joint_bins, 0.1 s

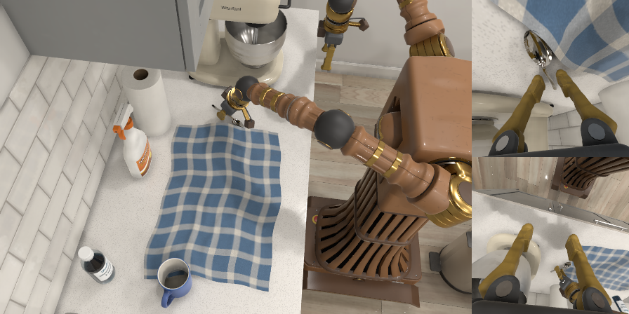R joints 137 54 72 123 123 93 -114, 338 -220 185, 0 0 -100, 0 100 0, 60. L joints 112 -16 35 49 -34 -41 9, 632 -91 20, 36 -24 -90, 56 83 0, 22. Torso joints 360. Camera 488 723 1118, 7 -51 -86, -99 -14 0

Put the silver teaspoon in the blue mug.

128 128 128 128 128 128 128 153 129 128 127 131 128 130 129 56 128
